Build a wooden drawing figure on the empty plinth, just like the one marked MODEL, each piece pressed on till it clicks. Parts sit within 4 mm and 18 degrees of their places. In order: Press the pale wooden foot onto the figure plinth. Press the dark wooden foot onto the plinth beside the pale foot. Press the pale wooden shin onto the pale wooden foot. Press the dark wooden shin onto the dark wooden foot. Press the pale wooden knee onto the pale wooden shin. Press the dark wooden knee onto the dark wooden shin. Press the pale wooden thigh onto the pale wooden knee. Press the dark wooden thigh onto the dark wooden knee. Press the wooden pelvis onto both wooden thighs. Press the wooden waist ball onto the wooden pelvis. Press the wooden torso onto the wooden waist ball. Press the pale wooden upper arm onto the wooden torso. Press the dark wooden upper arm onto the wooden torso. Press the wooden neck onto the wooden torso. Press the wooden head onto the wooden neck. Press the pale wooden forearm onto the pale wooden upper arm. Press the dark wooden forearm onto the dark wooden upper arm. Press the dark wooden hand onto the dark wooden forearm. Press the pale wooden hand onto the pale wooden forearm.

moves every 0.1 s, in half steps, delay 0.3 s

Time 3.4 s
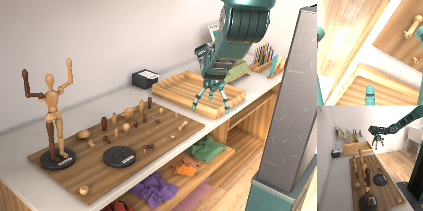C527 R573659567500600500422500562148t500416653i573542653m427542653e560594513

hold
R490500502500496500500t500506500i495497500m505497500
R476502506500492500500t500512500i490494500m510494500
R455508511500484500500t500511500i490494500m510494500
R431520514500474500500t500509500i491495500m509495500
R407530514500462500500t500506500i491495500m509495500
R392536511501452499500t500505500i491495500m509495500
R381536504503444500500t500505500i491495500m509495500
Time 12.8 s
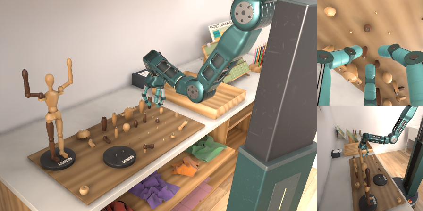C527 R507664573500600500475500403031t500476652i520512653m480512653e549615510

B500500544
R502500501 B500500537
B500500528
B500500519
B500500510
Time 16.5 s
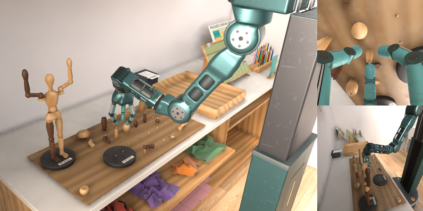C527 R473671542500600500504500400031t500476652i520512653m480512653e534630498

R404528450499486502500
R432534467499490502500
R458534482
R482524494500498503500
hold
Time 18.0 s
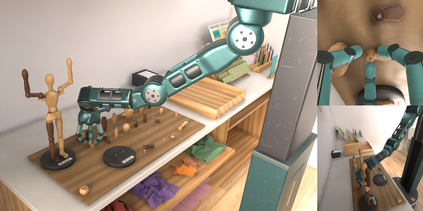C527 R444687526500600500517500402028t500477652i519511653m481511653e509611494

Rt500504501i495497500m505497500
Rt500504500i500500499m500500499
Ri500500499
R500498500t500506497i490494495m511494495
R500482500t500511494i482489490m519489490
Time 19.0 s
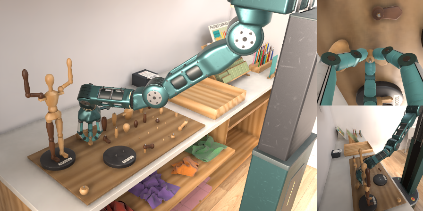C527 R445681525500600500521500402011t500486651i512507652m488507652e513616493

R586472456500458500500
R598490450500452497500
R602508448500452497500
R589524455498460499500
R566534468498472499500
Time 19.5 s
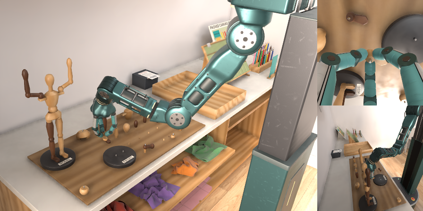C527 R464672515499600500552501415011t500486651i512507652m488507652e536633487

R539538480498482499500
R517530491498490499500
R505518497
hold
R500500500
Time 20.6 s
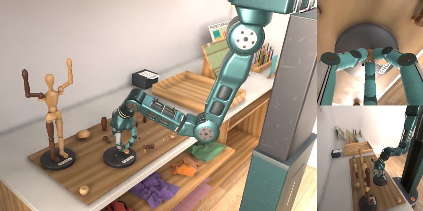C527 R480679507500600500571500430011t500486651i512507652m488507652e555639483

R500510500i479489487m522488485
R500510500i479489487m522488485
R500512500i479490487
R500512500i479490487
R500512500i479490487
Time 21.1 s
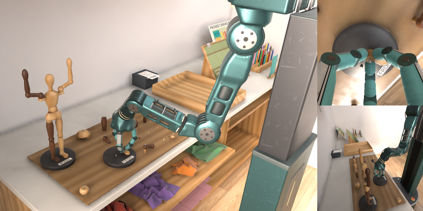C527 R480681507500600500573500431011t500486651i512507652m488507652e556639483

R500510500i478490487m522488486
R501510498i478490487m522488486
Ri478490487m522488486
Ri478490487m522488486
Ri478490487m522488486
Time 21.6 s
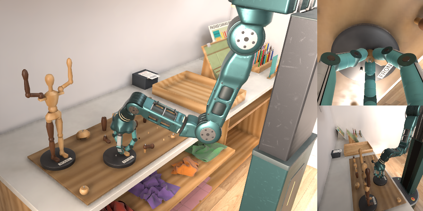C527 R480683507500600500573500431011t500486651i512507652m488507652e556639483

R501506498t500508496i488494494m513493493
R501502498t500501500i499499500m501499500
R501498498t500499500i501500500m499500500
Rt500499500i501501500m499501500
Rt500498499i502501499m499501499
Rt500498499m498501499
R500492500t500495500i506503500m495503500
R499476502t500495500
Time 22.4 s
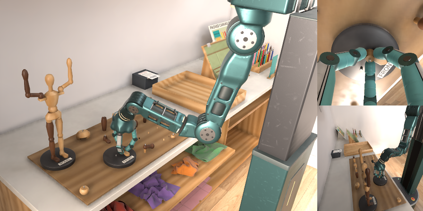C527 R480682507500600500573500431015t500484652i513508653m486508653e556639483

R495464506t500497501
R488462516500502500500i501501500
R474466533500506500500t500498501i502501500m498501500
R456472552500510500500m498501500
R444484568500512500500
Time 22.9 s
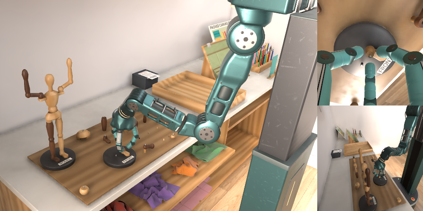C527 R480677507500600500573500431027t500478652i519511652m482511653e554639484

R435500579500514500500
R435512579500514500500
R443520570502512501500
R455524554502510501500
R470526535
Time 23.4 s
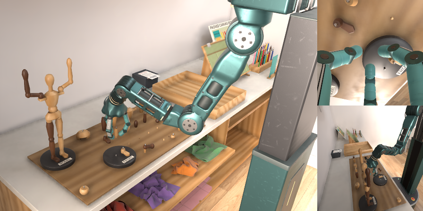C527 R468673521500600499566499425030t500477653i520512652m480512653e540634490

R482520519502502501500
R494510508
hold
hold
hold
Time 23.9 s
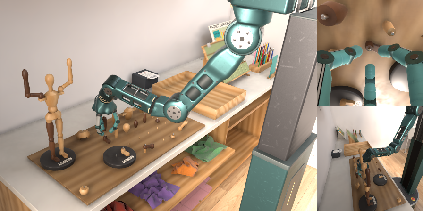C527 R458679534500600499561499421031t500477653i520512652m480512653e529628497

R500518500500498500500
R500536500500494500500
R503540500500492500500
R503530500500494500500t500503500i498499500m503498500
R500518500t500506500i496498500m505497500
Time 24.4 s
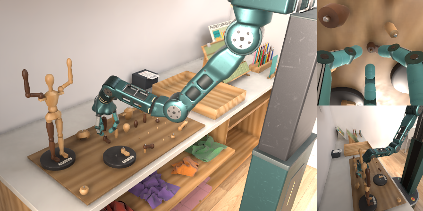C527 R458681534500600500562500421031t500477653i520512652m480512653e530628497

R500510500
R500504500t500506500i496498500m505497500
Rt500505500i496498500m505497500
Rt500505500i496498500m505497500
Rt500506500i496497500m503498500
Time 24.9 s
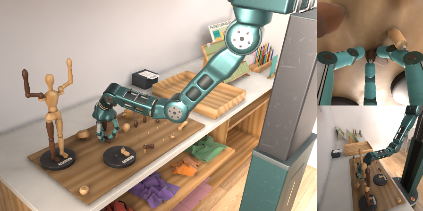C527 R458687534500600500564499423022t500481653i518510652m483510653e530628497

Rt500506497i492496496m508495495
R500498500t500512492i484491490m516491489
R500484500t500517489i478487485m522487484
R501468496500498500500t500516491i479488486m521488486
R509456482
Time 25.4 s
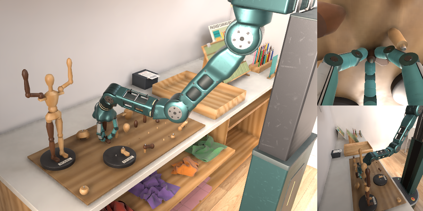C527 R458687534500600500564500423013t500487653i514508653m487507653e530628497

R518452464500498500500
R529456437502496501500t500513493i481489488m518490488
R540464414500492500500t500515492i479488486m520489487
R546480399498492499500m520489487
R548494397498492499500m520489487
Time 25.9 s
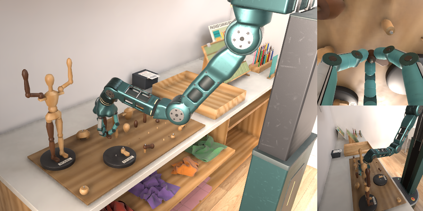C527 R460679530500600500565500424011t500488651i514508652m488507652e533630495

R543510409500494497500m520489487
R534520428500496497500
R520526455
R510526477498498499500t500509495i485492491m514492492
R503518490
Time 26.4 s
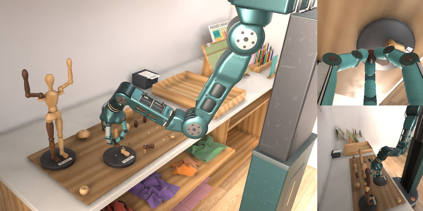C527 R471674506499600501570501428011t500488651i514508652m488507652e546637484

Ri485492491
Rt500510495i485492491
hold
hold
R500504500503492500500
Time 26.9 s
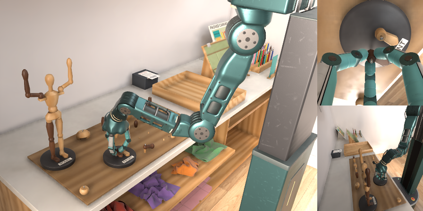C527 R474679500500600500571500430012t500487652i514508652m488507652e550638482

R498508499504486498500
R498512499
R498512499
R500512500
R500512500
R502512501
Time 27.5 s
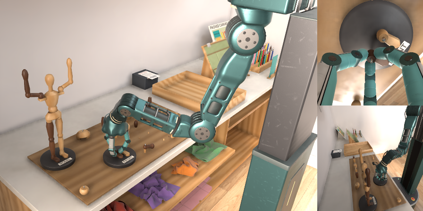C527 R474681499501600502575500434012t500487652i514508652m488507652e550638482

R502510501
Rt500511494i482491489m517492490
R502508501t500513493i481490488m519490488
Rt500514493i479489487m521489487
Ri479488487m521489487
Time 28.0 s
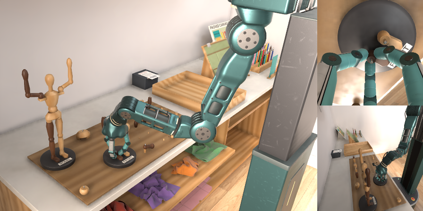C527 R474683499501600502575501434012t500488651i514508652m488507652e551638482

R502506501t500511495i484491491m516492491
R502502501t500504498i494497497m506497497
R502498501t500499500i501500500m499500500
R502496501t500499500i501501500
Rt500498500i501501500m499501500
Rt500498499i502501499m499501499
R500496500t500494500i504502500m496503500
R500480500t500494500m495503499
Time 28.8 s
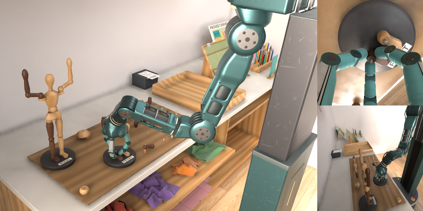C527 R474683499501600502575500434016t500486652i515509652m486508653e551638482

R498462503t500495501i502501501m496502500
R496456515
R494456533500502500500t500496501i502501501m497502501
R488458564500504500500i502501500
R484460589500506500500
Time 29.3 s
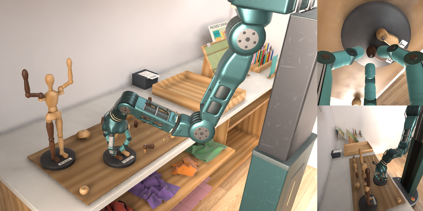C527 R473677500501600502575501434026t500479652i519511652m481511652e550638482

R482468608499506502500
R481474618499508502500
R482482623500510500500
R482488626500510500500
R482494623500508500500
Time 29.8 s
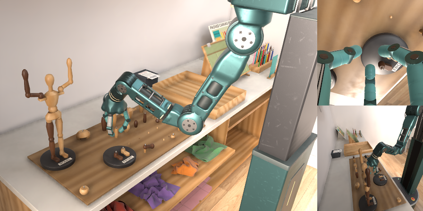C527 R470668521500600501572500431032t500476653i521512652m479512653e542635488

R484500620499508502500
R487506607500506503500
R490510591502506501500
R491514564
R495516539502502501500
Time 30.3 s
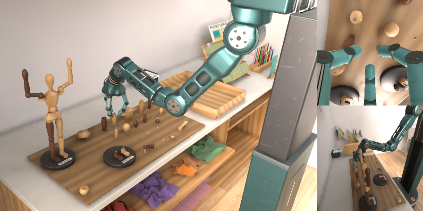C527 R465666553501600499566499425032t500476653i521512652m479512653e531626505

R498512516
R499504504
hold
hold
hold
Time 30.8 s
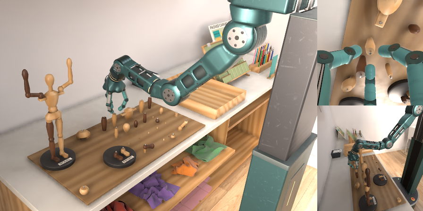C527 R464669566500600500565500424032t500476653i521512652m479512653e528620513

hold
R498500499
hold
R498500499
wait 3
R501520498
R501538498
R501544498
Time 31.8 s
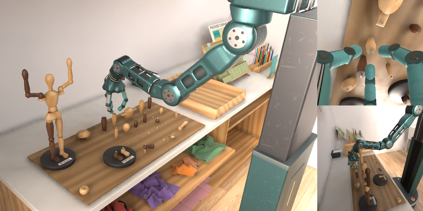C527 R464669566500600500565500424032t500476653i521512652m479512653e527620513

R500536500t500504500i498499500m503499500
R501524498t500506500i496498500m504497500
R501512498t500506500m505497500
Rt500506500i496498500m505497500
Rt500506500i496498500m505497500
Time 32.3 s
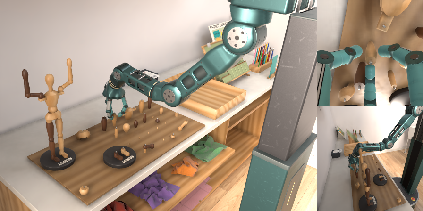C527 R464677565500600500565500424030t500478653i520512652m480512653e528621513

Rt500506500i496498500m505497500
Rt500502499i499499499m502499499
Rt500507496i491495495m509495495
R500498500t500513492i483490490m517490489
R500482500t500517490i478488486m522488485
R500464497500502500500i479488487m521488486
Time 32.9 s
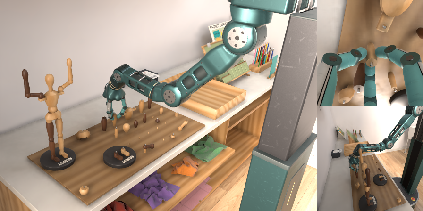C527 R464678565500600500565500424018t500485654i516509653m485509653e528621513

R505452484500504500500
R512446466500506500500m520489487
R520444439500510500500t500515492
R527448417500514500500
R531456399498516499500
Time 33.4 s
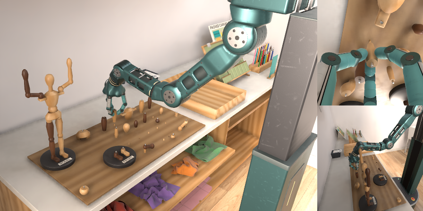C527 R464672564500600500564500423014t500487652i515509652m487508652e528622512

R534464392498516499500
R534474389498518499500
R533484386498522499500
R529496385500522497500
R527510389498520496500
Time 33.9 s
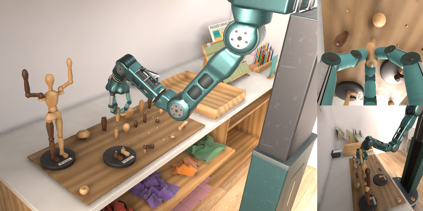C527 R471659542499600501554501416014t500487652i515509652m487508652e534629500

R521524402497516498500
R515534423498512499500
R510536452498508499500
R504534475
R502522491
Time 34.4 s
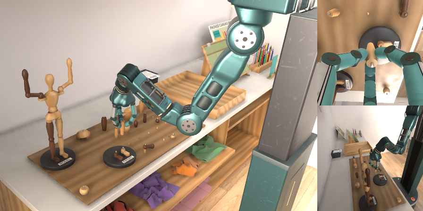C527 R479660512499600500537501407014t500487652i515509652m487508652e543636485

hold
hold
R500500500
hold
Ri479488487m521489487
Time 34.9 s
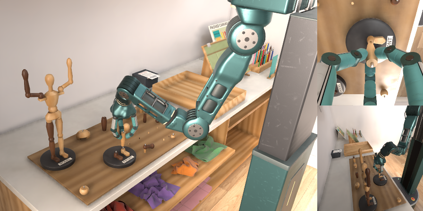C527 R480666507500600500535500406014t500487652i515509652m487508652e545636483

R500502500498500499500m521490487
R499506502497500498500m521490487
R499508502495500496500m521490487
R499510502m521490487
R500512500m521490487
R500512500m521490487
R500512500m521490487
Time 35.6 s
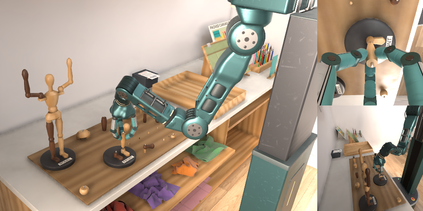C527 R480668507502600497535497406014t500487652i515509652m487508652e544636484

R500512500m521490487
R501510498m521490487
Rm521490487
Rm521490487
Rm521490487
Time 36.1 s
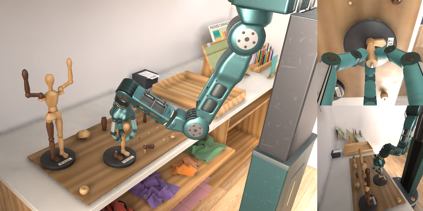C527 R480670507501600498535497406014t500487652i515509652m487508652e545636484

Rm521490487
R501506498t500508497i489494495m511495495
R501500498t500501500i499500500m501500500
R500498500t500499500i501500500m499500500
Rt500499499i501501499m499501499
Rt500498499i501501499m499501499
Rt500498500i502501500m498501500
